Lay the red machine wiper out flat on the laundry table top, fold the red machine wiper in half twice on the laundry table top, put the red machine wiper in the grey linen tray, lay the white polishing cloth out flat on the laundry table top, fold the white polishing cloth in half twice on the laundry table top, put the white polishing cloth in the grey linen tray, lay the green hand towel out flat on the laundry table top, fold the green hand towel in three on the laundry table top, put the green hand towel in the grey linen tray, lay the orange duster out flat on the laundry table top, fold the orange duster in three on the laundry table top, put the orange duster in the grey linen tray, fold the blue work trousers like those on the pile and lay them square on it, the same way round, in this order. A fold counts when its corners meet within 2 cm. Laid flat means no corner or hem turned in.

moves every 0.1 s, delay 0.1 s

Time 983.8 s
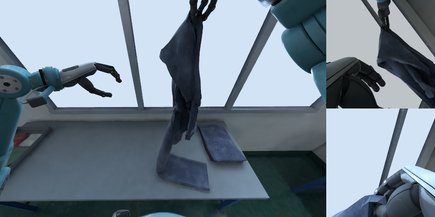C540 R526499365490585551587482546001t513541622i524555625m505558626e562502296 L455547337557575533449564443046t515484624i521423625m504422625e386578268 E500540

hold
hold
hold
hold
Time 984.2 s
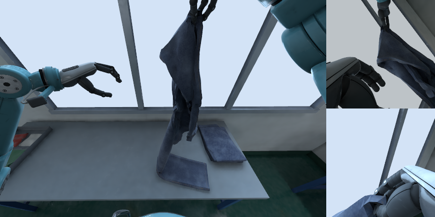C540 R526499365490585551587482546001t513541622i524555625m505558626e562502296 L455547337557575533449564443046t515484624i521423625m504422625e386579268 E500540

hold
hold
hold
hold
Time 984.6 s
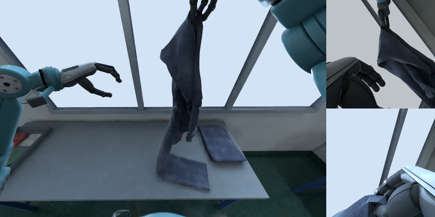C540 R526499365490585551587482546001t513541622i524555625m505558626e562502296 L455547337557575533449564443046t515484624i521423625m504422625e386578268 E500540

hold
hold
hold
hold
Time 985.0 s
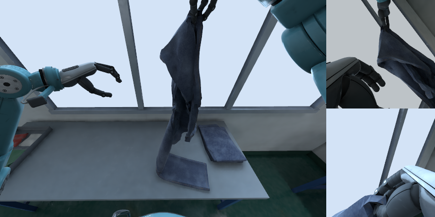C540 R526499365490585551587482546001t513541622i524555625m505558626e562502296 L455547337557575533449564443046t515484624i521423625m504422625e386578268 E500540

hold
hold
hold
hold
hold
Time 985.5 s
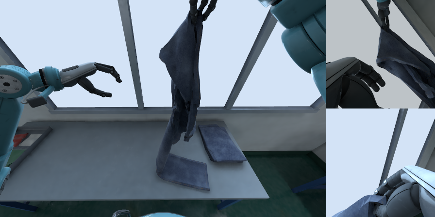C540 R526499365490585551587482546001t513541622i524555625m505558626e562502296 L455547337557575533449564443046t515484624i521423625m504422625e386578268 E500540

hold
hold
hold
hold
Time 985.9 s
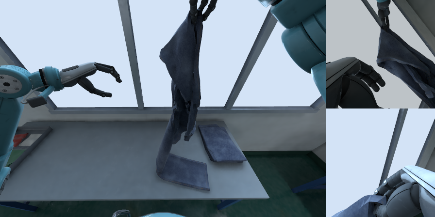C540 R526499365490585551587482546001t513541622i524555625m505558626e562502296 L455547337557575533449564443046t515484624i521423625m504422625e386579268 E500540

hold
hold
hold
hold
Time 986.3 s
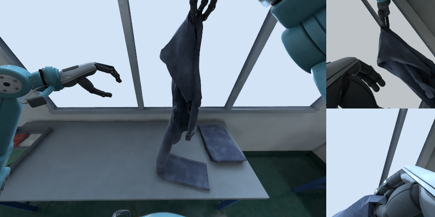C540 R526499365490585551587482546001t513541622i524555625m505558626e562502296 L455547337557575533449564443046t515484624i521423625m504422625e386578268 E500540

hold
hold
hold
hold
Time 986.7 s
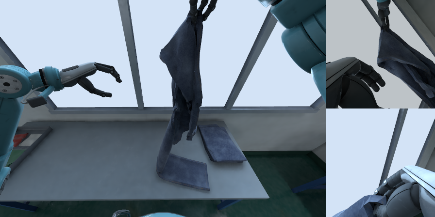C540 R526499365490585551587482546001t513541622i524555625m505558626e562502296 L455547337557575533449564443046t515484624i521423625m504422625e386578268 E500540

hold
hold
hold
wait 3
L502520503500499501500
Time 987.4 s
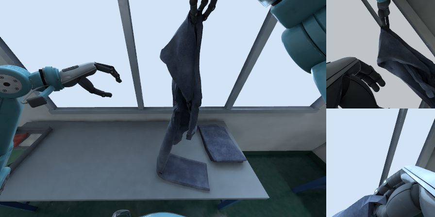C540 R526499365490585551587482546001t513541622i524555625m505558626e562502296 L455547337557575533449564443046t515484624i521423625m504422625e386578268 E500540

L504541507499499502500
L505551508499499502500
L505551508499499503500
L505551507499498503500
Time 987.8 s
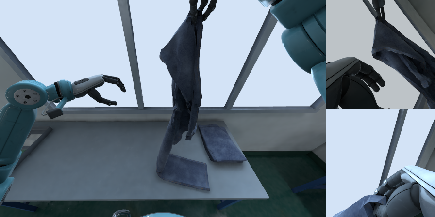C540 R526499365490585551587482546001t513541622i524555625m505558626e562502296 L456561339555576533448563442046t515484624i521423625m504422625e387585263 E500540

L505550507499498503500
L505550506499498503500
L505550506499499503500
L505550507499499503500
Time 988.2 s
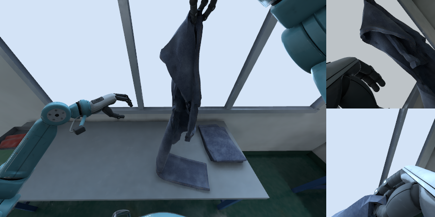C540 R526499365490585551587482546001t513541622i524555625m505558626e562502296 L458582343551579533447560440046t515484624i521423625m504422625e391592257 E500540

L504549508499498503500
L504549508498498503500
L504550508499498503500
L504550508499498503500
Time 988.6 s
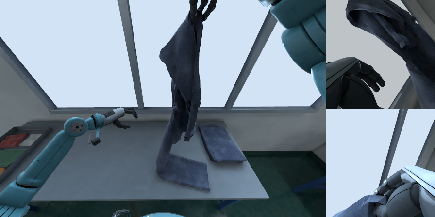C540 R526499365490585551587482546001t513541622i524555625m505558626e562502296 L460606346547582532446556437046t515484624i521423625m504422625e397599253 E500540

L504551507
L505551507499499503500
L505550507499498503500
L506549507499498503500
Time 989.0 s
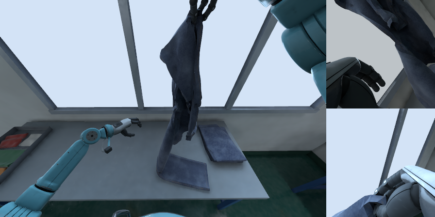C540 R526499365490585551587482546001t513541622i524555625m505558626e562502296 L461625349544584532445553436046t515484624i521423625m504422625e402602253 E500540

L505547507499498503500
L503530504
L501511501
hold
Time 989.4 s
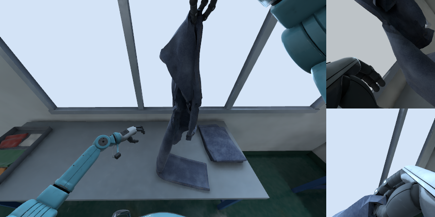C540 R526499365490585551587482546001t513541622i524555625m505558626e562502296 L463643352540586532445551434046t515484624i521423625m504422625e409606254 E500540

hold
hold
hold
hold
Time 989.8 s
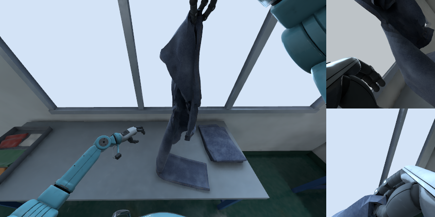C540 R526499365490585551587482546001t513541622i524555625m505558626e562502296 L463643352540586532445550434046t515484624i521423625m504422625e409606254 E500540

hold
hold
hold
hold
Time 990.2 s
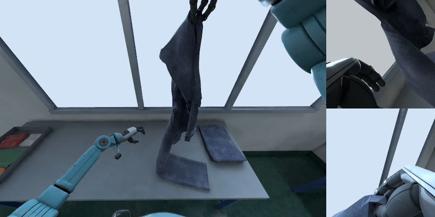C540 R526499365490585551587482546001t513541622i524555625m505558626e562502296 L463643352540586532445550434046t515484624i521423625m504422625e409606254 E500540

hold
hold
hold
hold
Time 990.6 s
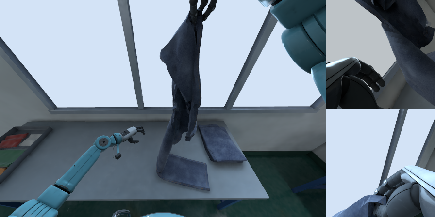C540 R526499365490585551587482546001t513541622i524555625m505558626e562502296 L463643352540586532445550434046t515484624i521423625m504422625e409606254 E500540

hold
hold
hold
hold
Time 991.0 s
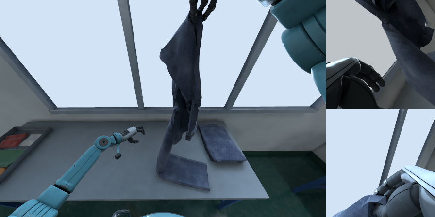C540 R526499365490585551587482546001t513541622i524555625m505558626e562502296 L463643352540586532445550434046t515484624i521423625m504422625e409606254 E500540

hold
hold
hold
hold
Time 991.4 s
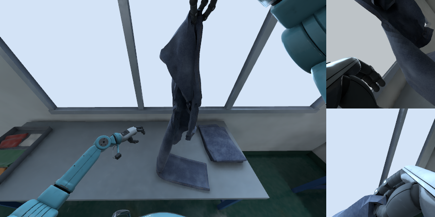C540 R526499365490585551587482546001t513541622i524555625m505558626e562502296 L463643352540586532445550434046t515484624i521423625m504422625e409606254 E500540

hold
hold
hold
hold
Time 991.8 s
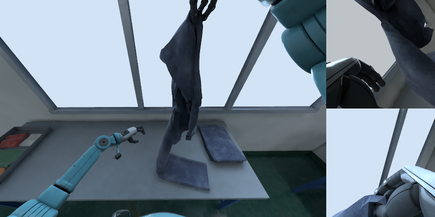C540 R526499365490585551587482546001t513541622i524555625m505558626e562502296 L463643352540586532445550434046t515484624i521423625m504422625e409606254 E500540

hold
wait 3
L500499500
R500495499e500495499 L501495500e503497499
R500488499e500489499 L501488499e503491499
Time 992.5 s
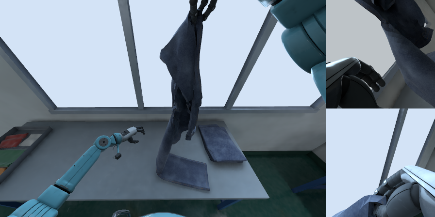C540 R526499365490585551587482546001t513541622i524555625m505558626e562502296 L463643352540586532445550434046t515484624i521423625m504422625e410606254 E500540

R500481498e500482499 L501481499e501483499
R500475498e498477499 L500476499e499478500
R500470499e496474498 L500472500e498476501
R500472499e498475498 L499474500e499477501
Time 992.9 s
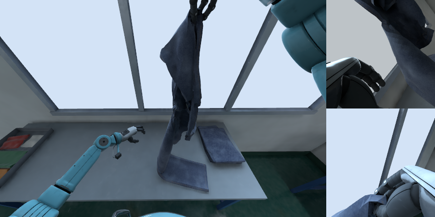C540 R526499365490585551587482546001t513541622i524555625m505558626e561502296 L464642352540586532445550434046t515484624i521423625m504422625e410606254 E500540

R500475499e499477499 L499477500e500478500
R500478499e500478500 L500479499e500479500
R500477499e499478499 L501478499e500479500
R500478499e500479500 L500479500e500479500
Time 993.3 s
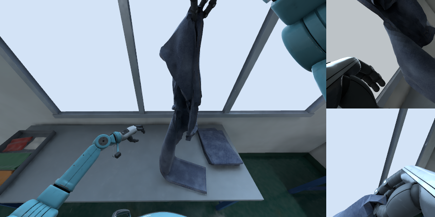C540 R526498365490585551587482546001t513541622i524555625m505558626e561500296 L464641352540586532445550434046t515484624i521423625m504422625e409605254 E500540

R500477499e500479500 L500479500e500479501
R500478499e500479500 L500480500e501479500
R500479499e501479500 L500481500e501479500
R500484499e503482502 L500485499e503480500
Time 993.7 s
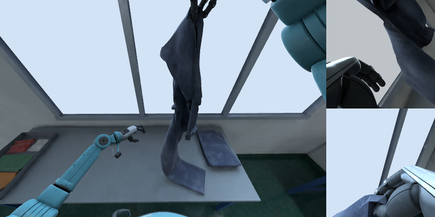C540 R526498365490585551587482546001t513541622i524555625m505558626e561501296 L464641352540586532445550434046t515484624i521423625m504422625e409606255 E500540

R500491499e503490502 L500492499e502487500
Le501496500
hold
hold
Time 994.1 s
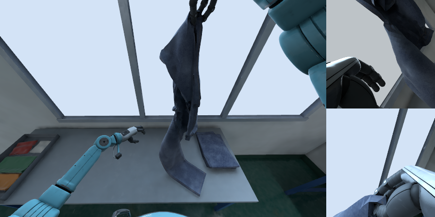C540 R526500365490585551587482546001t513541622i524555625m505558626e562503297 L464643352540586532445550434046t515484624i521423625m504422625e410606255 E500540

hold
hold
hold
hold
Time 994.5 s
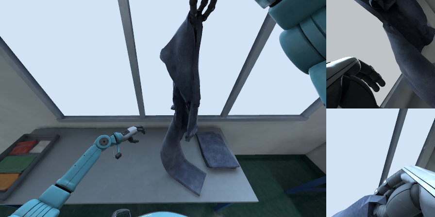C540 R526500365490585551587482546001t513541622i524555625m505558626e562503297 L464643352540586532445550434046t515484624i521423625m504422625e410606255 E500540

hold
hold
hold
hold
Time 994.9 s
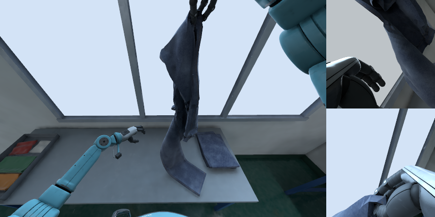C540 R526500365490585551587482546001t513541622i524555625m505558626e561503297 L464643352540586532445550434046t515484624i521423625m504422625e410606255 E500540

R500496498 L499497498500501500500
R499487495501499496500e499490494 L496486492501503499500
R497478490503497492500e497481488 L492474485501506498500
R495472487504497490500e496477485 L490468482501508497500
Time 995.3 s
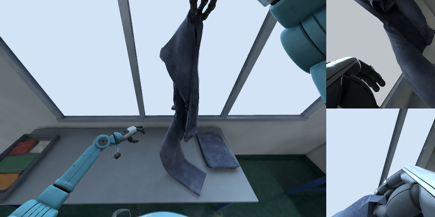C540 R526497364493585552586479547001t513541622i524555625m505558626e561499294 L462639350542585531443551436046t515484624i521423625m504422625e406605252 E500540

R495471486504497490500e494478484 L490468481501508496500
R496471488504497490500e494478483 L490467482502508496500
R498473490504497490500e495480482 L490468482502508497500
R498472489504497490500e495480482 L490466483502508497500
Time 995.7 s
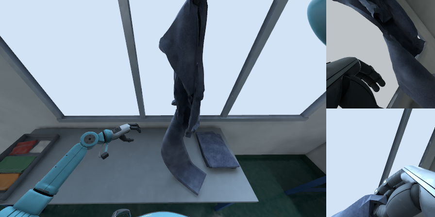C540 R525487360501583556580466549001t513541622i524555625m505558626e559492290 L459627344548583528439555443046t515484624i521423625m504422625e400602250 E500540

R498472487504497490500e495481482 L490465482501509496500
R497471483504497490500e496483483 L490466480501509496500
R497469480504498490500e496485484 L489469478501509496500
R496468479505498490500e496487485 L489470477501509496500
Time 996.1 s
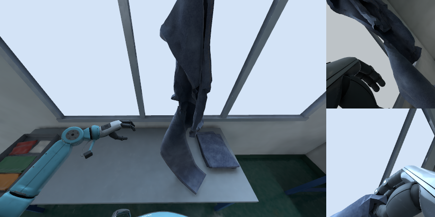C540 R524474354512578561571450550001t514541622i524555625m505558626e557483280 L455611334556579523435560453046t515484624i521423625m504422625e391596246 E500540

R496469479505497490500e496488484 L489471477501508496500
R497470479504497490500e497489484 L490472477501508496500
R497470479504498490500e497489484 L490471477501509496500
R496470479504498490500e496489484 L489471476501509497500
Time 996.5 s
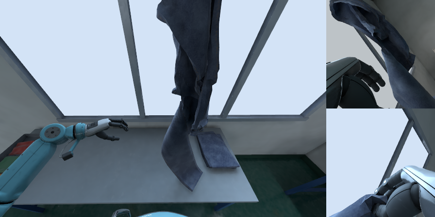C540 R523463347520573566562439549001t514541622i524555625m505558626e556479276 L451600326562576519434564460046t515484624i521423625m504422625e387593243 E500540

R496473480504498491500e496491485 L490473478501508497500
R497482487503498494500e498495490 L494483486500506498500
Re499498496
R500498500 L500499500
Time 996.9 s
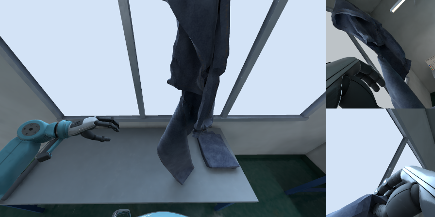C540 R522452340526566570552429548001t514541623i524555625m505558626e555476270 L447589317567574512432567469046t515484624i521423625m504422625e383590241 E500540

hold
hold
hold
hold
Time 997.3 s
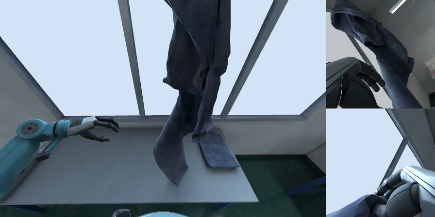C540 R522452340526567570552429548001t514541623i524555625m505558626e555476270 L447589317567574512432567469046t515484624i521423625m504422625e383590240 E500540

hold
hold
hold
hold
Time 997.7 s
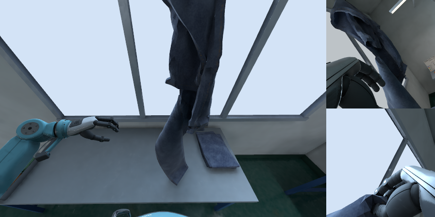C540 R522452340526567570552429548001t514541623i524555625m505558626e555476270 L447589317567574512432567469046t515484624i521423625m504422625e383590240 E500540

hold
hold
hold
hold
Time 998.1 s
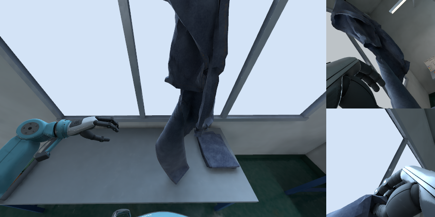C540 R522452340526567570552429548001t514541623i524555625m505558626e555476270 L447589317567574512432567469046t515484624i521423625m504422625e383590240 E500540

hold
hold
hold
hold
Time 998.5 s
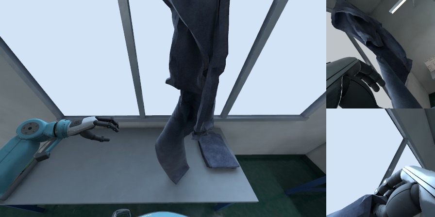C540 R522452340526567570552429548001t514541623i524555625m505558626e555476270 L447589317567574512432567469046t515484624i521423625m504422625e383590240 E500540

hold
hold
hold
hold
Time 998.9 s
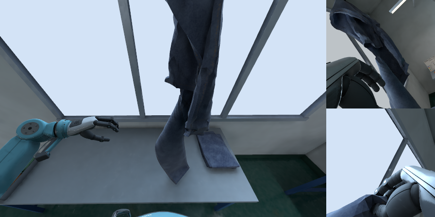C540 R522452340526567570552429548001t514541623i524555625m505558626e555476270 L447589317567574512432567469046t515484624i521423625m504422625e383590240 E500540

hold
hold
hold
hold
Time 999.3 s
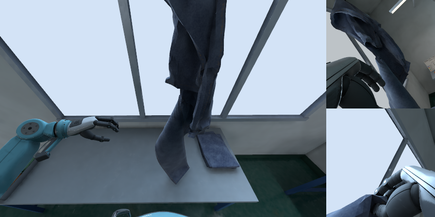C540 R522452340526567570552429548001t514541623i524555625m505558626e555476270 L447589317567574512432567469046t515484624i521423625m504422625e383590240 E500540

hold
hold
hold
hold
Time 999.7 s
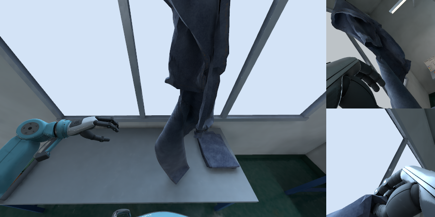C540 R522452340526567570552429548001t514541623i524555625m505558626e555476270 L447589317567574512432567469046t515484624i521423625m504422625e383590240 E500540

hold
hold
hold
hold
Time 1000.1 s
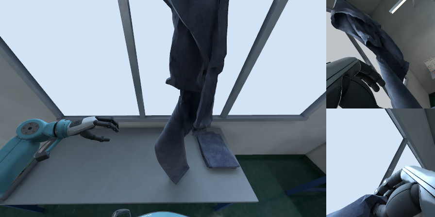C540 R522452340526567570552429548001t514541623i524555625m505558626e555476270 L447589317567574512432567469046t515484624i521423625m504422625e383590240 E500540

hold
hold
hold
hold
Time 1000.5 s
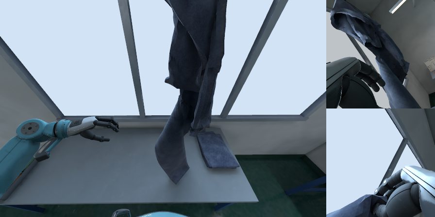C540 R522452340526567570552429548001t514541623i524555625m505558626e555476270 L447589317567574512432567469046t515484624i521423625m504422625e383590240 E500540

hold
hold
hold
hold
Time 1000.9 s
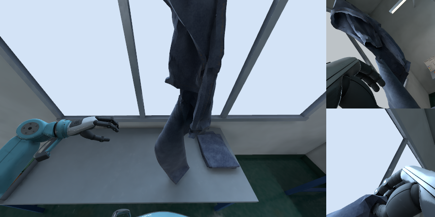C540 R522452340526567570552429548001t514541623i524555625m505558626e555476270 L447589317567574512432567469046t515484624i521423625m504422625e383590240 E500540

hold
hold
hold
hold
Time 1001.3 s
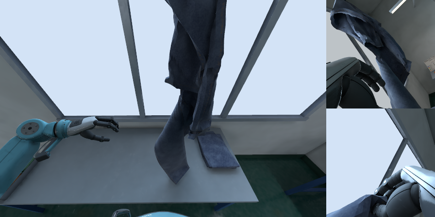C540 R522452340526567570552429548001t514541623i524555625m505558626e555476270 L447589317567574512432567469046t515484624i521423625m504422625e383590240 E500540

hold
hold
hold
hold
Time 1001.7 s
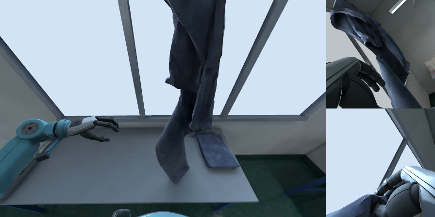C540 R522452340526567570552429548001t514541623i524555625m505558626e555476270 L447589317567574512432567469046t515484624i521423625m504422625e383590240 E500540

hold
hold
hold
hold
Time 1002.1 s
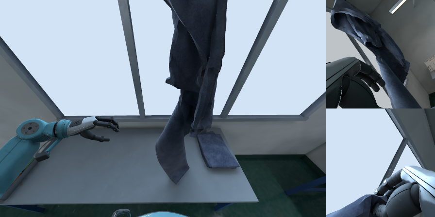C540 R522452340526567570552429548001t514541623i524555625m505558626e555476270 L447589317567574512432567469046t515484624i521423625m504422625e383590240 E500540

hold
hold
hold
hold
